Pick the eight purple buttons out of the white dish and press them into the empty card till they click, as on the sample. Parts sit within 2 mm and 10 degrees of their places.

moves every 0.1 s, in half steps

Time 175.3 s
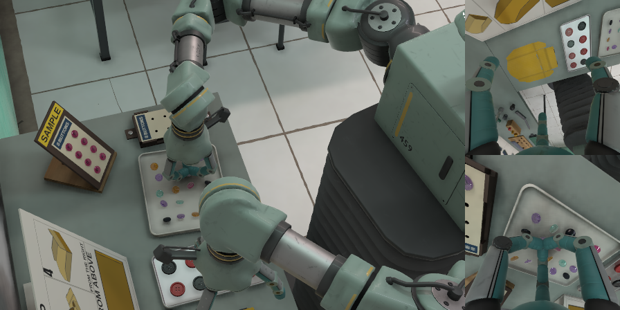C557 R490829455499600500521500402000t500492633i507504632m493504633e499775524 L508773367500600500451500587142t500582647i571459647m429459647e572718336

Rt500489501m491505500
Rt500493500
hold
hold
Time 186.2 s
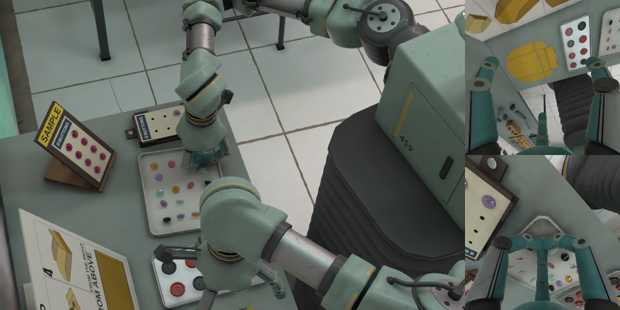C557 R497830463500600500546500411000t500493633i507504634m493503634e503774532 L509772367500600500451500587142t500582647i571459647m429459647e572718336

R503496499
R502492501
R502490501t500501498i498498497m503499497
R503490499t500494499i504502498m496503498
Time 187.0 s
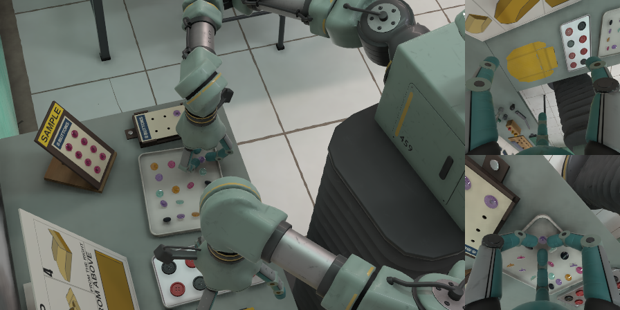C557 R497829463500600500546500411017t500483633i514508633m486508633e503774532 L509772367500600500451500587142t500582647i571459647m429459647e572718336

hold
Ri501500500
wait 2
R503500499
R503504499500498500500
R504508501
R504508501
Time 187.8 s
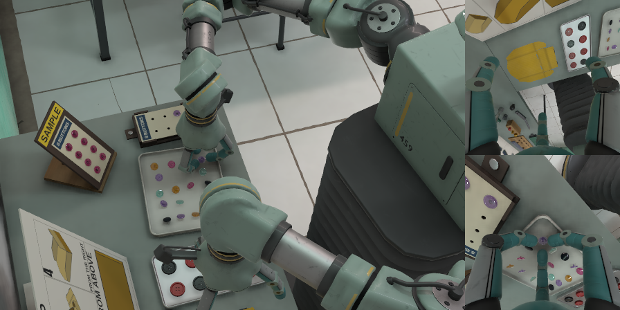C557 R497829463500600500546500411020t500482633i516509633m484509633e504774532 L509772367500600500451500587142t500582647i571459647m429459647e572718336

hold
R503502499
hold
Rt500505500i496498500m504498500
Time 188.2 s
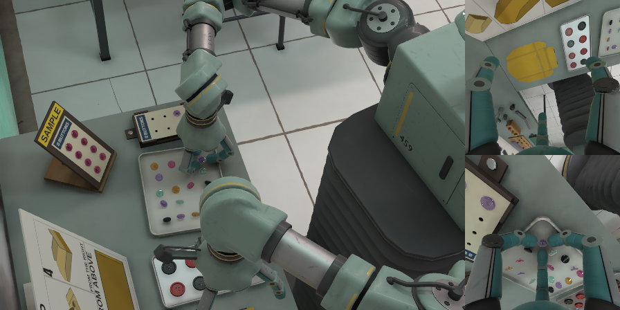C557 R497830463500600500546500411020t500482633i516509633m484509633e504775533 L509772367500600500451500587142t500582647i571459647m429459647e572718336

Ri495498500m505497500
Rt500505500i495498500
Rt500505500i495497500m505497500
Rt500500499i499499499m501500499
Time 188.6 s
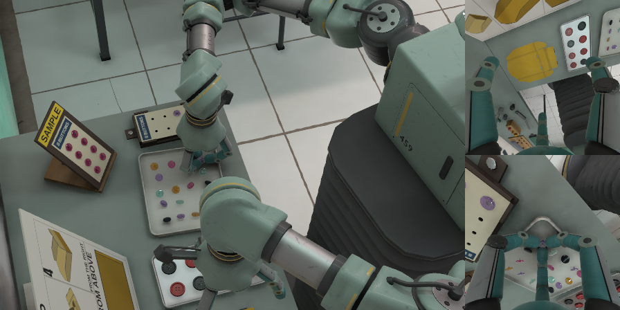C557 R497830463500600500546500411011t500487633i512507633m488507634e504775533 L509772367500600500451500587142t500582647i571459647m429459647e572718336

Rt500502498i497498497m504498497
Rt500503496i495497495m506497495
Rt500503498i496497497m505497497
hold
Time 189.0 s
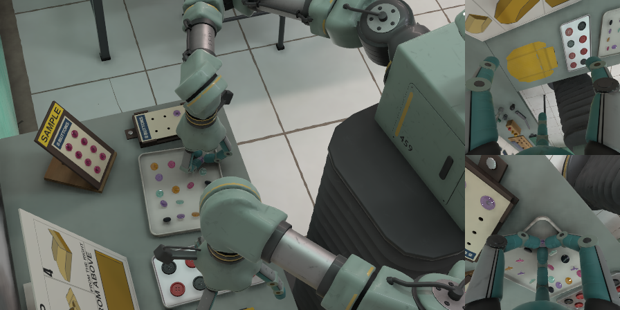C557 R497830463500600500546500411010t500487632i511507632m489506633e504775533 L509772367500600500451500587142t500582647i571459647m429459647e572718336

hold
R502488501502504501500
R499476504502510501500
R493460514500518500500
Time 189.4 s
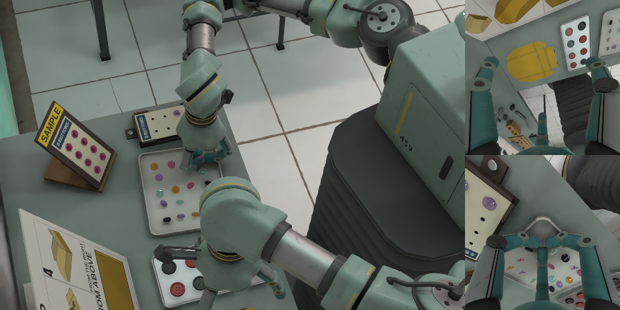C557 R496829463500600500545500411010t500487633i511506632m489506633e504774533 L509772367500600500451500587142t500582647i571459647m429459647e572718336

R484450530500524500500
R470448554500532500500
R458454575500538500500
R456470581500538500500
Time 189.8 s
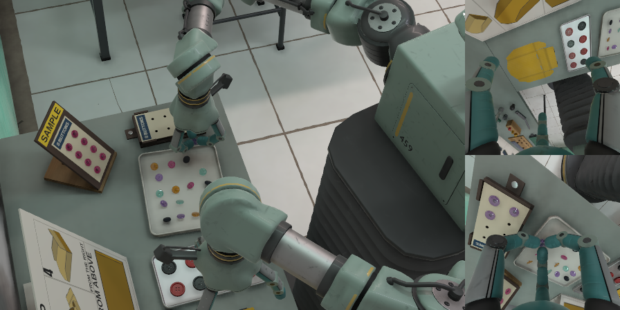C557 R492822470500600500530500404010t500487633i511506632m489506633e507770539 L509772367500600500451500587142t500582647i571459647m429459647e572718336

R459488574500534500500
R471504556502530501500
R480514540502526501500
R488514521501520503500
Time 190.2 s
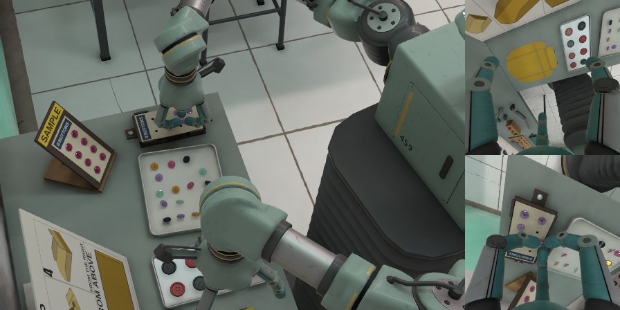C557 R486822481500600500512500401010t500487633i511506632m489506633e512767546 L509772367500600500451500587142t500582647i571459647m429459647e572718336

R495512511501516503500
R499508504
R502504501500506500500
hold
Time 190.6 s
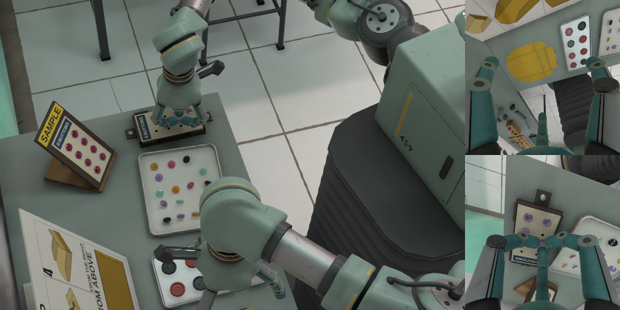C557 R485824482499600500505500400010t500487633i511506632m489506633e513768547 L509772367500600500451500587142t500582647i571459647m429459647e572718336

hold
hold
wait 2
R503500499
R504504501
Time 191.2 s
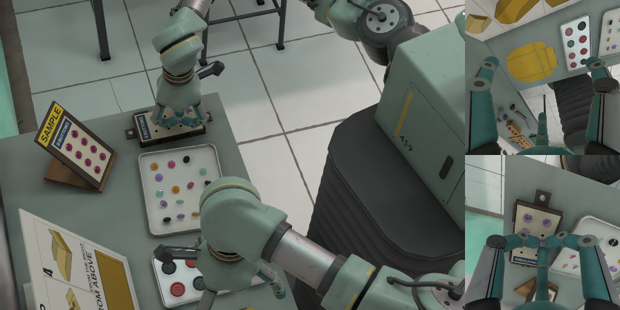C557 R485824482500600500504500400010t500487633i511506632m489506633e513768547 L509772367500600500451500587142t500582647i571459647m429459647e572718336

R504508501
R506510502
R504510501
R504510501
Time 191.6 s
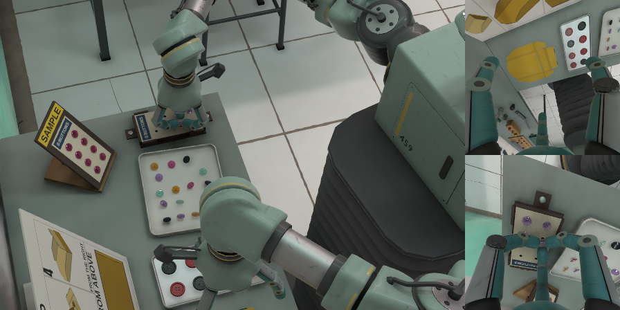C557 R485826483500600500504500400010t500487633i511506632m489506633e513768547 L509772367500600500451500587142t500582647i571459647m429459647e572718336

R503510499
R503510499
R503508499
R503506499
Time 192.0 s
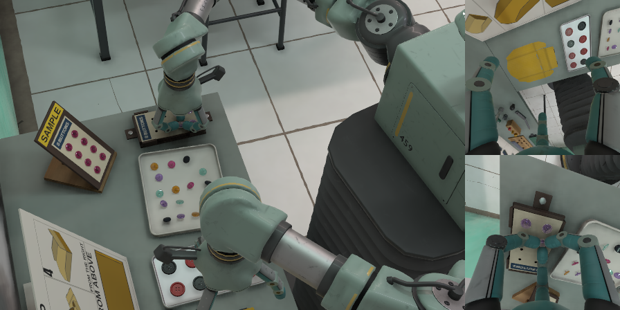C557 R486828483500600500504500400010t500487633i511506632m489506633e513769547 L509772367500600500451500587142t500582647i571459647m429459647e572718336

R503504499i495498497m504496496
R503504499
R503504499
R503504499
R501506498
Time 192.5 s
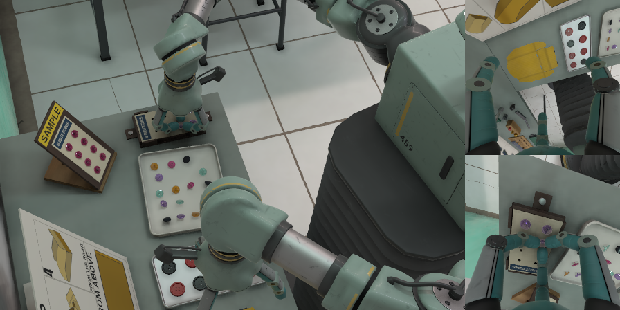C557 R486829483500600500504500400010t500487632i511506632m489506632e513769547 L509772367500600500451500587142t500582647i571459647m429459647e572718336

R503498499
hold
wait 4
Rt500502499i497499498m503497498
Rt500501499i499500499m501499499
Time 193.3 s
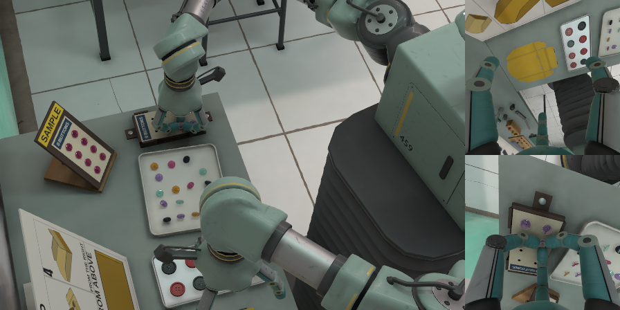C557 R486829483500600500504500400010t500487632i511506632m489506632e513769547 L509772367500600500451500587142t500582647i571459647m429459647e572718336

R501496498t500499500i501500500m499500500
Rt500498500i502501500m498501500
Rt500496500i503502500m497502500
R503496499t500497500
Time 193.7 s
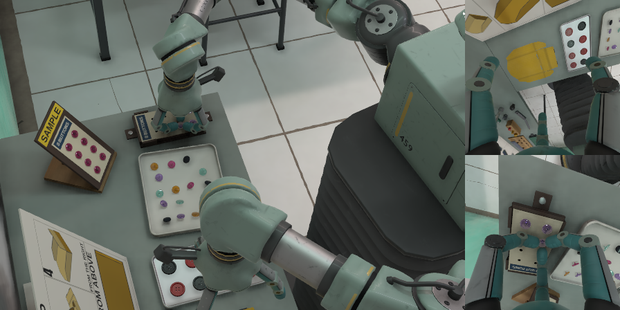C557 R485829483500600500504500400013t500485632i513507632m487507632e513769547 L509772367500600500451500587142t500582647i571459647m429459647e572718336

hold
hold
R503496499500498500500
R503490499500494500500
R502484497500488500500
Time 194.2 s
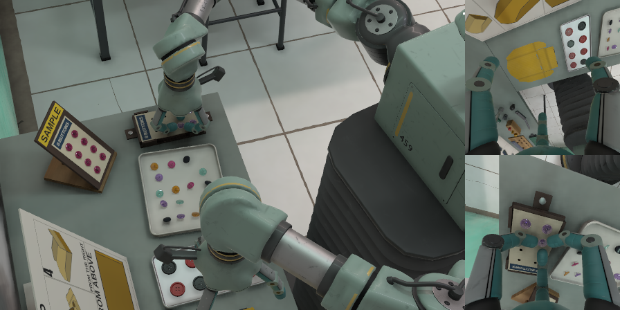C557 R486828483500600500505500400017t500483632i514508632m486508632e513769547 L509772367500600500451500587142t500582647i571459647m429459647e572718336

R500474490500482500500
R496464481500478500500t500504500i497498500m503498500
R492460463500472500500t500505500i496498500m504498500
R486458449500466500500
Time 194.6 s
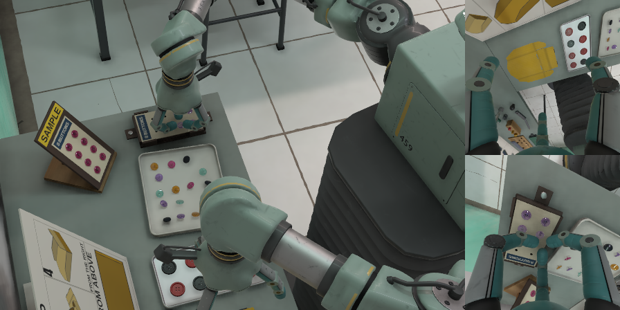C557 R485824480500600500517500401012t500486632i513507632m487507632e511768545 L509772367500600500451500587142t500582647i571459647m429459647e572718336

R483462437500462500500t500504500i496498500m504498500
R481468429500458500500t500504500i496498500m504498500
R481476426500458500500t500504500i496498500m504498500
R480482423499456502500t500504500i496498500m504498500
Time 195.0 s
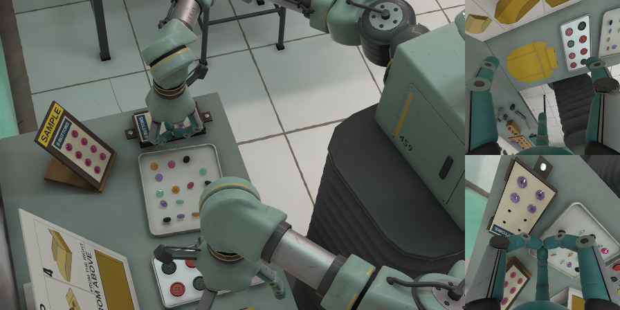C557 R481819469500600500538500408003t500491632i508505632m492505632e504768535 L509773367500600500451500587142t500582647i571459647m429459647e572718336

R480490423499456502500t500504500i496498500m504498500
R482496424499458502500t500501500i500499500m501500500
R483504433500462500500t500503498i496497497m504497497
R487508445500466500500t500504497i494496495m506496495
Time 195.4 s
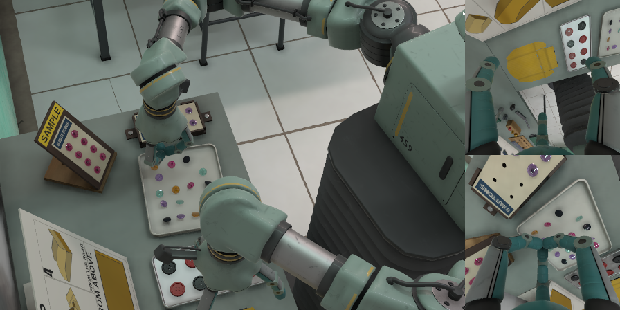C557 R478818458500600500557500418000t500493633i507504633m493504634e498768524 L509772367500600500451500587142t500582647i571459647m429459647e572718336

R490512462500472500500i494497496m506496496
R494514474499476502500
R497512486499480502500
R500508493499484502500
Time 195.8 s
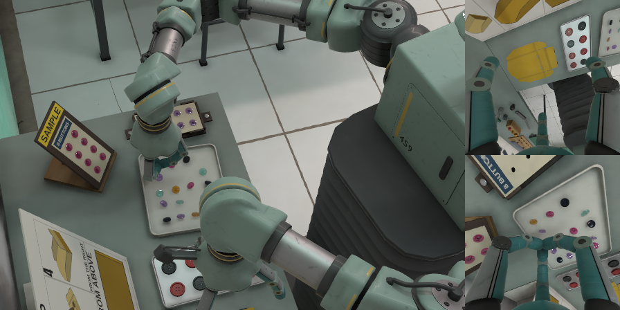C557 R476821452500600500571500429000t500493632i506504633m494504633e496769519 L509772367500600500451500587142t500582647i571459647m429459647e572718336

R502504497
R504502498
R504500498500498500500
hold
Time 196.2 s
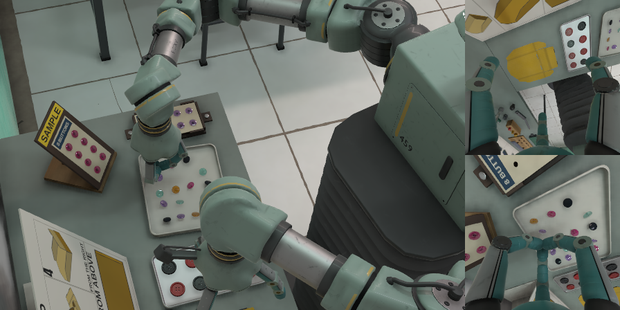C557 R476822451500600499574500432000t500493632i506504633m494504633e496769519 L509772367500600500451500587142t500582647i571459647m429459647e572718336

hold
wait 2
R502504501
R503512502502500501500
R504526505
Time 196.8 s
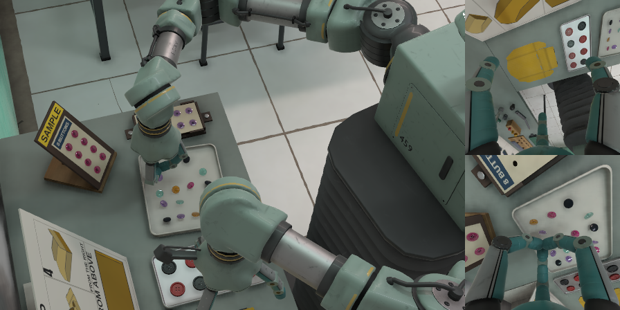C557 R476823451500600500574500433000t500493632i506504633m494504633e496769519 L509772367500600500451500587142t500582647i571459647m429459647e572718336

R504534508
R504534505
R502528504
R502518501
